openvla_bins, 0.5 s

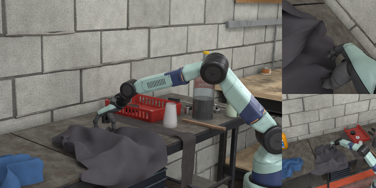R -162 165 1944, -4 97 23, -90 -14 42, 61, tips 15 9 124, 23 83 125, 7 86 125, -10 40 66, -21 39 59. Camera 1524, 2 -98 -22

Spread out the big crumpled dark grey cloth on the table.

128 128 128 128 128 128 117 128 131 128 128 122 128 128 121 128 128 128 128 128 128 128
